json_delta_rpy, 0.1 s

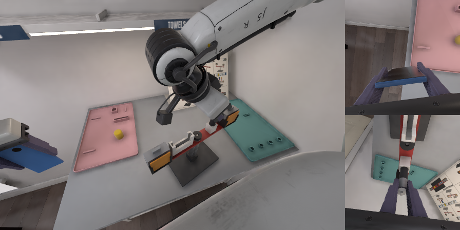R 322 -271 1105, 6 -65 -76, 100 8 1, 18. L 468 285 1012, 24 3 -97, 13 -99 0, 71. Base. Head -25 45. Camera 144 -34 1362, 64 -30 -71, -42 -91 0

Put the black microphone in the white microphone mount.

{"right": {"position": {"x": 0.4, "y": -0.2, "z": -1.9}, "grip": 0.00}, "left": {"grip": 0.48}}
